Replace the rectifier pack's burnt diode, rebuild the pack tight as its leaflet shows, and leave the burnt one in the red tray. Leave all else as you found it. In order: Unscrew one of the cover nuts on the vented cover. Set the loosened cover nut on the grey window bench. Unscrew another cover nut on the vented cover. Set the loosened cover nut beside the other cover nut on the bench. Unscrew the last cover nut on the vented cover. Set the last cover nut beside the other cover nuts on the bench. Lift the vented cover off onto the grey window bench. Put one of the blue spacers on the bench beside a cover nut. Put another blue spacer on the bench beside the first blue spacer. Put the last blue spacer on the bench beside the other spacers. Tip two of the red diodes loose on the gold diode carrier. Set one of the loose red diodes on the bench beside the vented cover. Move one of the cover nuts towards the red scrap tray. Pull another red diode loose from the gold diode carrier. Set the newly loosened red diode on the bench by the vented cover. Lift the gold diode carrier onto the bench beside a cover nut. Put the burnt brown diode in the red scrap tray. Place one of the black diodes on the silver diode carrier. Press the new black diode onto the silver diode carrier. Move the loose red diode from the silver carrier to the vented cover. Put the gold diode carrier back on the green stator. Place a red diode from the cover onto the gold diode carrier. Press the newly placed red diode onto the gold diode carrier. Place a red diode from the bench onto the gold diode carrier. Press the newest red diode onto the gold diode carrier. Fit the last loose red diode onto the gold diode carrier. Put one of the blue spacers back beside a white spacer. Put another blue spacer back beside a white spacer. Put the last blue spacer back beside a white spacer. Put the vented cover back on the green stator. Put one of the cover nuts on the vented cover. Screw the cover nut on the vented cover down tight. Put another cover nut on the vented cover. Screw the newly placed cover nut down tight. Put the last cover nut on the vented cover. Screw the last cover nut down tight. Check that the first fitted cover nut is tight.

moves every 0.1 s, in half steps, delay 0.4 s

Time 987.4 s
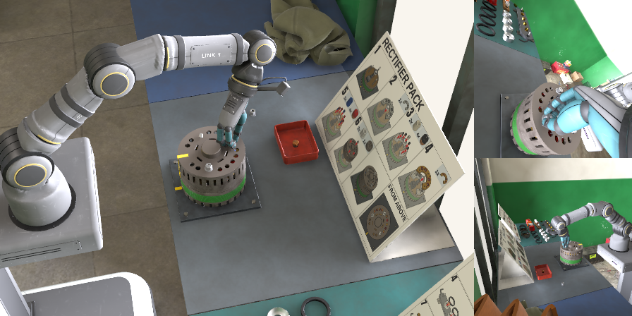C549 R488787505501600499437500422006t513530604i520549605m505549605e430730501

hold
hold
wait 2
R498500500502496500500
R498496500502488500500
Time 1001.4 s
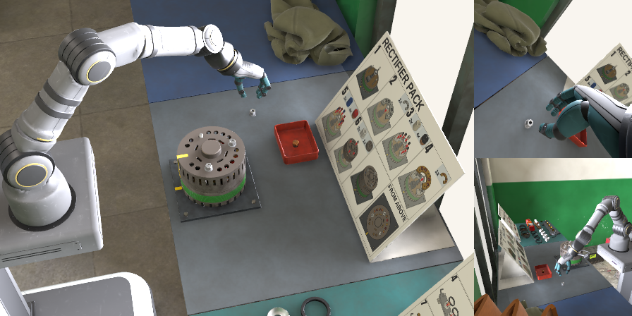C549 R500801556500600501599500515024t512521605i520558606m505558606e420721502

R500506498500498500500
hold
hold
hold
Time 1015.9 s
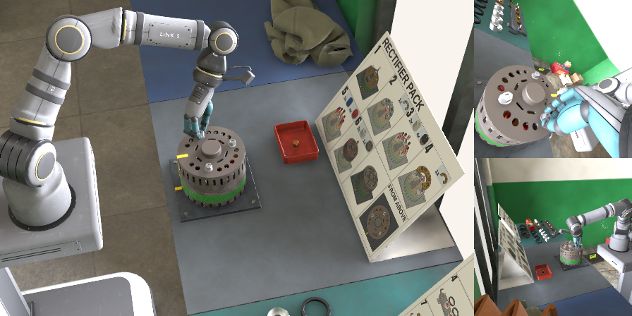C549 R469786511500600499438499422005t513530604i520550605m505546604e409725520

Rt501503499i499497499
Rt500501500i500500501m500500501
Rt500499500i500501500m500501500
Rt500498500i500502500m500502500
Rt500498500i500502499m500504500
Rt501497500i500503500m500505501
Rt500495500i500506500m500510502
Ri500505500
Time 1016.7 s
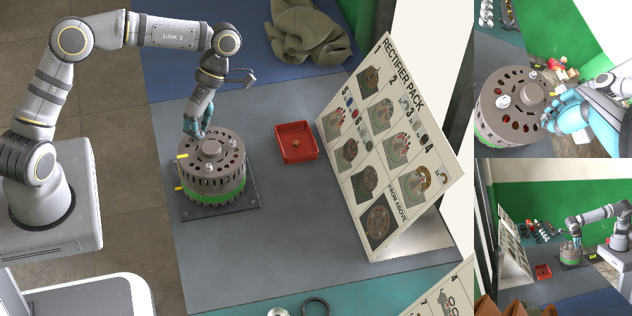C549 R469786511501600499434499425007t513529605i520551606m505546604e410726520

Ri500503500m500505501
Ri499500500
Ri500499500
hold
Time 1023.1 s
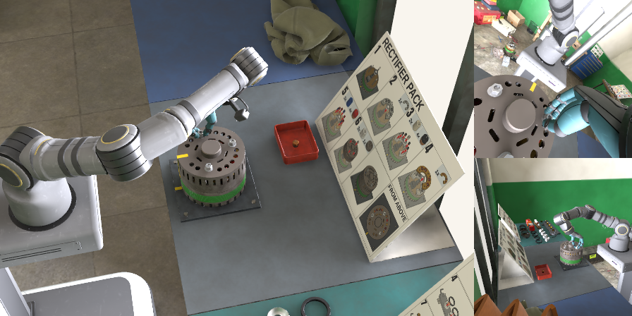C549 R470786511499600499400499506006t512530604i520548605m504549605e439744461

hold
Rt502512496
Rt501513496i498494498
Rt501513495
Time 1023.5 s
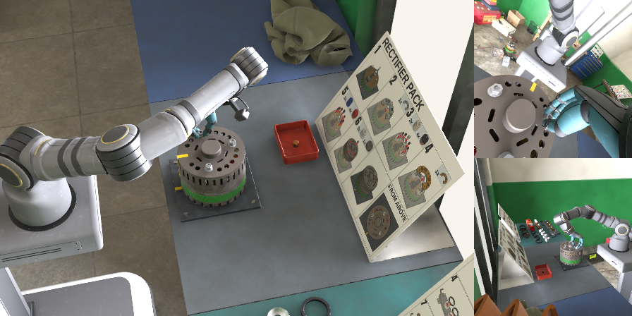C549 R470786511499600499400499506006t512530604i520548604m504549605e439744461

Rt501514495
R500498500500506500500i499493498e494488499
R498498498500518500500e487478493
R498498498500536500500t502515494i499493497m499492496
R498498498500552500500
R500498500500564500500t503516494
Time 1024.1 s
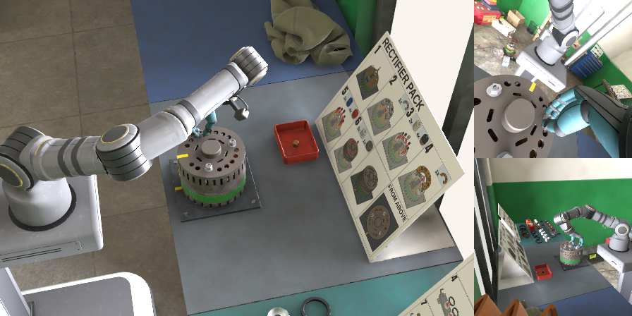C549 R470786511499600499400499506007t513530604i519549605m506549605e439744461

R500498500500568500500t503517493
R498496500502570500500t503518493i499493498m500491496
R498496500502570500500
R498496500500570500500
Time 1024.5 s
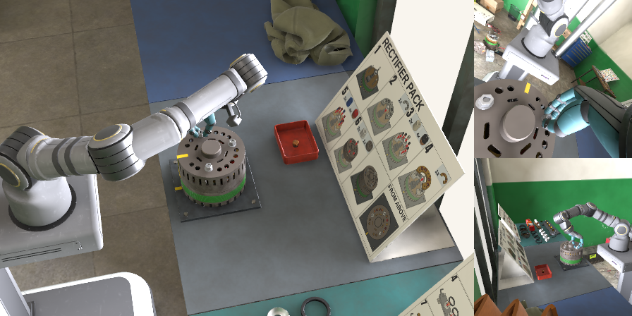C549 R470786511499600499405499530007t512529604i520548605m505549605e437741458

R498496500500570500500
R498498500500570500500
R498498500500568500500t503517493m499492495
R498498500500568500500t503516494i498494498m499492496
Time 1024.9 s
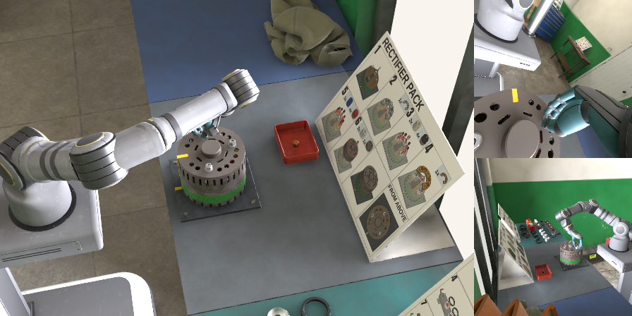C549 R470786512499600500427499569007t513529604i520548605m506549605e430737450

R498496500500570500500
R498496500500570500500
R498498500500570500500
R498498500500568500500m500494497
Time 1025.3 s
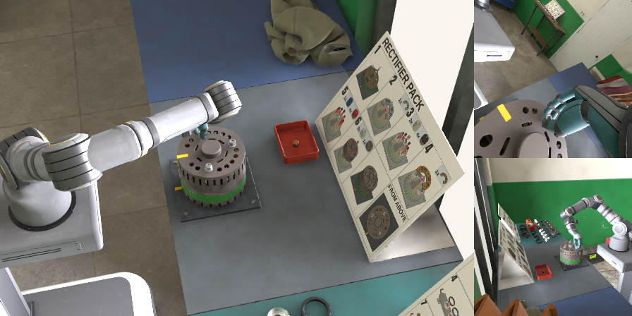C549 R470786512499600500464500593007t512529604i520548605m505549605e420731444

R498498500500568500500
R498496502500568500500
R498496502500570500500
R498496502500570500500
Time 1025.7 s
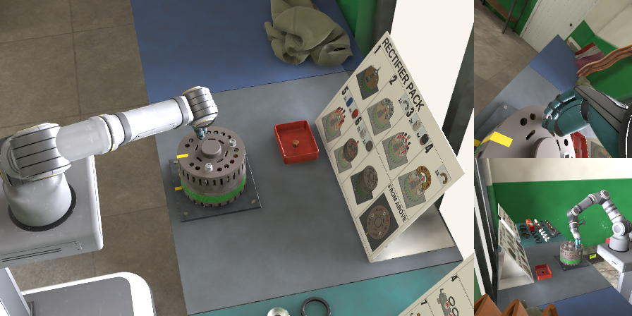C549 R471785512499600501509500600006t512529604i520549605m505548605e408723443

R498496502500568500500
R500496502500568500500t504514495
R500496502500568500500
R498498502500570500500
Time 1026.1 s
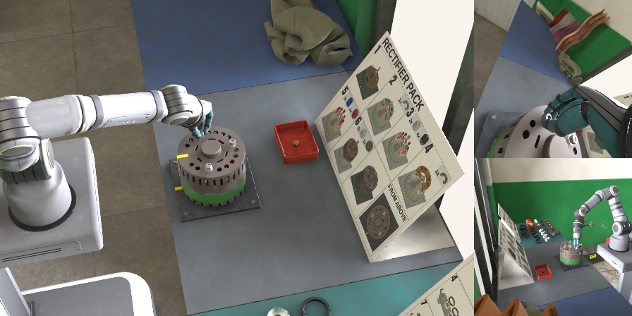C549 R471785512499600501556499583006t512530604i520549605m505548605e393711453

R498500502500570500500e469488551
R500500502498568502500e484494536
R500498502498568502500
R500498502498570500500t504515494m499492496
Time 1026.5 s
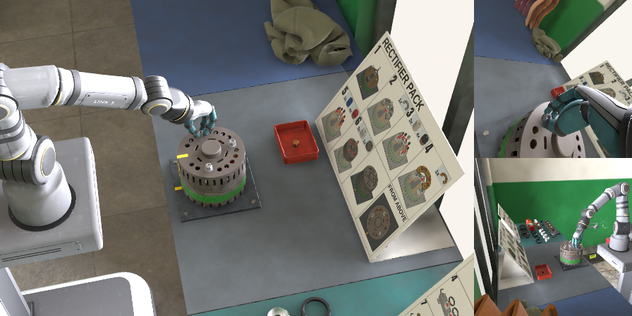C549 R471785511500600502586499551006t512530604i520549605m505549605e384706467

R500498502500570498500t504516494i499491496
R500498502500570498500t504517493
R502498502498570500500i498491496m500492496
R502496502498570500500m500491496
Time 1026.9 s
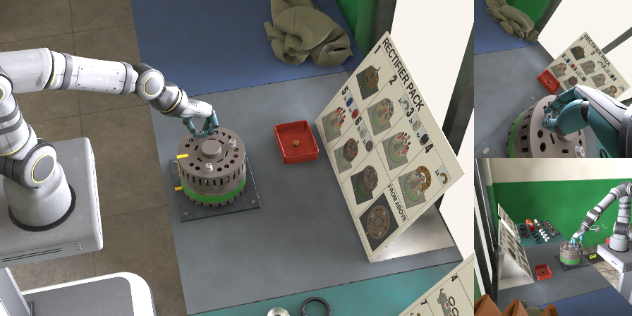C549 R471786511499600502600501509006t512530604i520549605m505549605e382705472

R502496502498570500500
R502496502500568498500
R502498502500568500500t500516494i498491497e517506573
R502496500498570500500
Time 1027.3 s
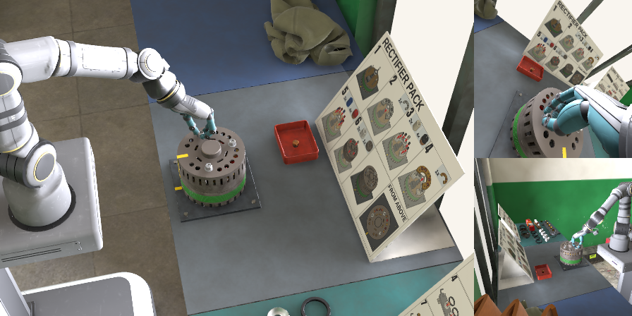C549 R471786511500600501595500470004t514531604i521548605m505548604e385704476

R502494502498572500500
R502494500498574498500
R502496500500570498500
R502496500500568500500t499514494i498492497m500493497
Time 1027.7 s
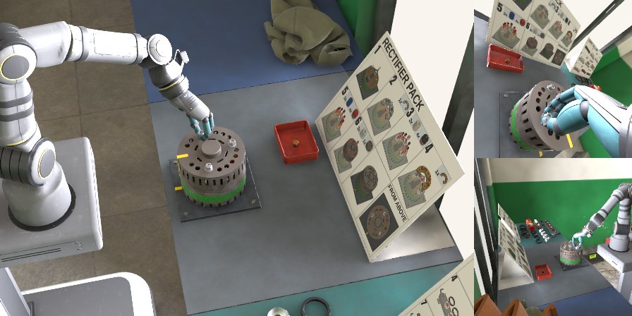C549 R471786510500600501575501433004t515531604i520549605m504547604e389705486

R502496500500568500500t499513495m500494497
R502496498500568500500t499512495i498493497m501495497
R502498498500570500500t499511496
R502498498500570500500i498494498m501495498e544538536
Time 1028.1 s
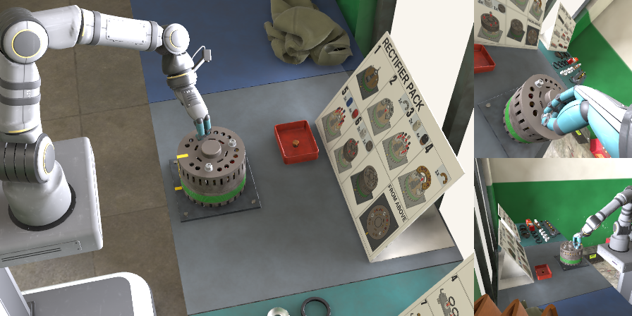C549 R470786511501600500531500405004t514531604i521548605m504547604e392711507

R502496498500568500500t499512496
R502496496500568500500t501515494i498493497m500493497
R502498496500568500500t501514494
R500498496500562500500t501513495i498494498m500494497e543526508
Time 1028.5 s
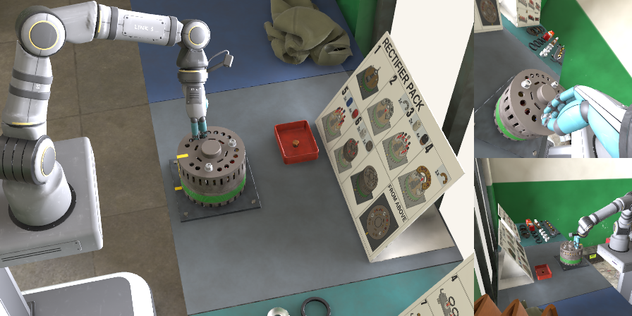C549 R470786511501600500492500400004t514531604i521548605m505548604e397716515

R500498496500552500500
R500498496500534500500
hold
hold
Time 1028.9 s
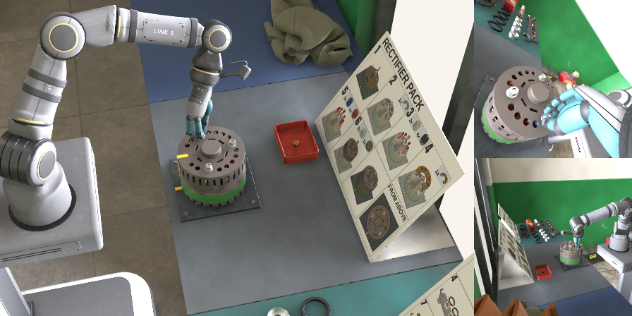C549 R470786511500600499446499416004t514531604i521548605m505548605e407724520

hold
R500496498500500500500t500506498i499497499m500497499
Rt500501500i500500501m500499500
Rt500499500i500501500m500501500
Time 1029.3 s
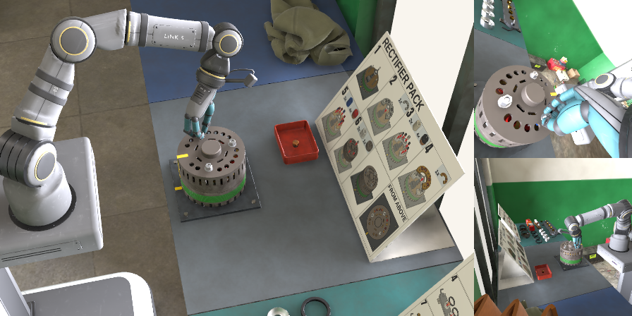C549 R470786511500600499434499425004t514531604i521548605m505548605e410726520

R498498496t500498500i500502500m500502500
Rt500498499i500503499m500503499
Rt500498500i500503500m500503500
Rt499495500i499506500m500506500
Rt499494500i499505500
Rt499496500i499503500
hold
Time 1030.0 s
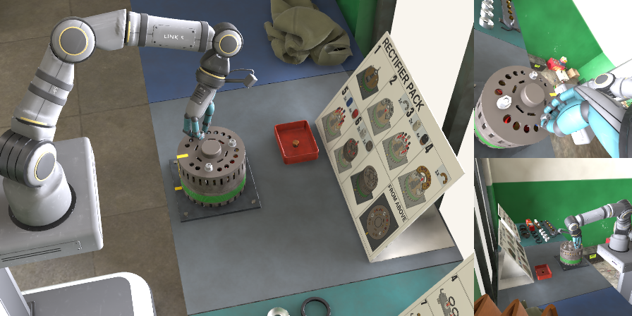C549 R470785511500600499434499425010t514528604i521551605m505550605e410726520

hold
hold
hold
hold
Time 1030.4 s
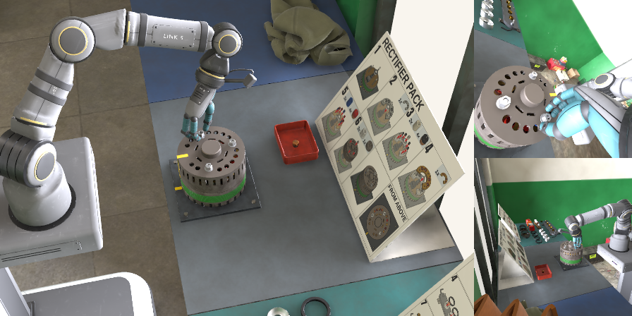C549 R470785511500600499434499425021t513522604i520556605m505556605e410726520

hold
hold
R502500498
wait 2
R502494498500494500500
R504488498500488500500
R502484498500476500500
R502484498500460500500
R500488498502432500500e452462483
R500494498502404500500
R498498500500386500500e426438447
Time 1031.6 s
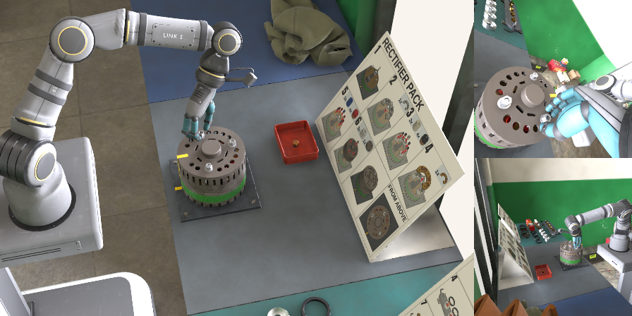C549 R470785511500600499437499423021t513522604i520556605m505556605e409725520

R500498500500382498500
R500500500500380498500
R500500498500380500500e455442376
R500502498500380500500
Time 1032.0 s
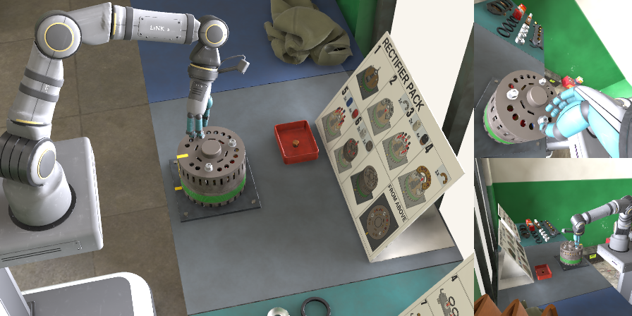C549 R470782510501600500471500404021t513522604i520556605m505556605e402719518

R500500498500380500500
R500502500500380500500e501494329
R500500500502380500500
R502498500502382500500e503530347
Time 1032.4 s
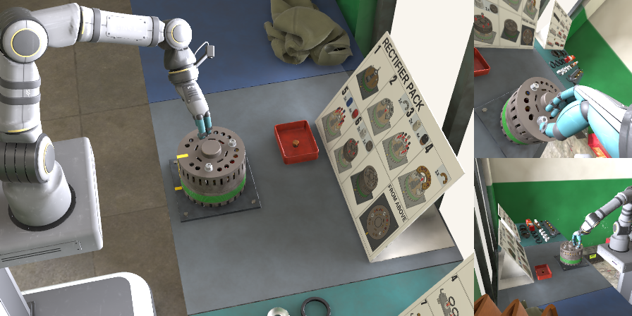C549 R471782510501600500545500411021t513522604i520556605m505556605e390708501

R502498498502382500500
R502498498500382498500
R502500498502382498500
R504500498502382500500
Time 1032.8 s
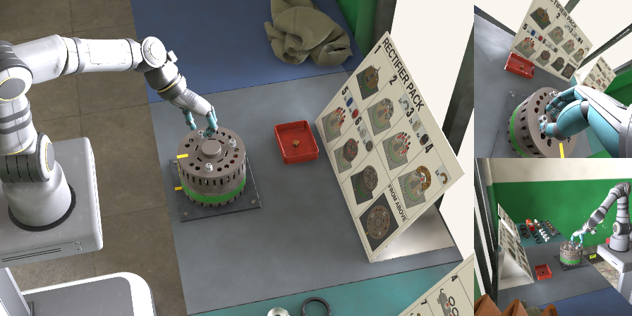C549 R471783511500600501595500468021t513522604i520556605m505556605e390705470

R504502498500380500500
R502502498500380500500
R502502500500380500500
R502502500500380500500e601608504
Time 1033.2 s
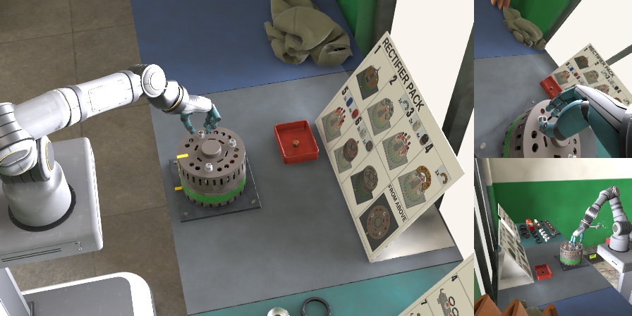C549 R471782511500600501591500542021t513522604i520556605m505556605e394717443

R502502500500378500500
R500500500500378500500
R500498500500380500500e590538573
R502498500498380500500
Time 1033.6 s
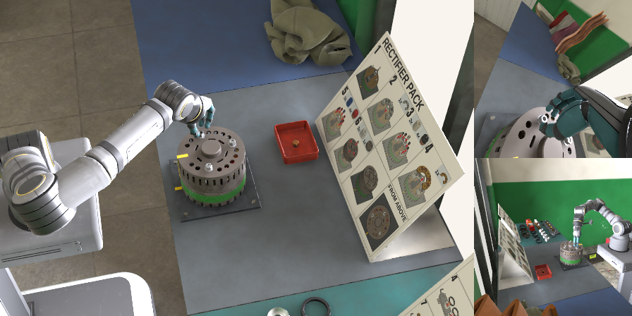C549 R471782511499600501536499593021t513523604i520556605m505556605e411743428

R502498500498380500500
R500498500498380500500e550464595
R500496500500386498500e531436591
R500496500500408498500e515438573
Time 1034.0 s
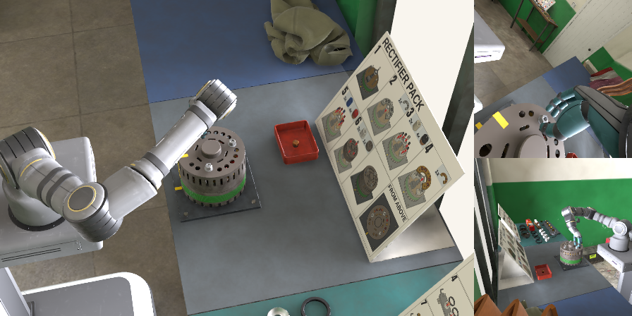C549 R470783512499600501461499592021t513523604i520556605m505556605e428755436

R502500500500436498500e507458552
R502508498498460498500
R502510498498476498500e500484518
R500510498
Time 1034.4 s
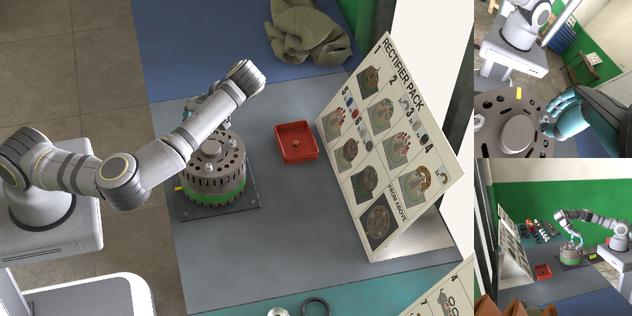C549 R470783511498600500408498539021t513523604i520556605m505556605e439752453

R500508500500496500500e496486504
R500506498
hold
hold
